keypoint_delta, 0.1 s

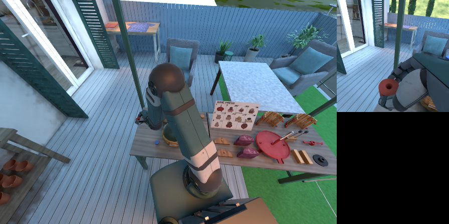R -207 689 475, -62 78 6, 1 -7 100, 36, tips 16 19 124, 21 70 125, 4 69 125. Base. Head -17 52. Camera 1804, 0 78 62, 100 0 0

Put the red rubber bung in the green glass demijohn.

R500500499500499515500501485t502508499i500493499m500498500 B500500479 E500500
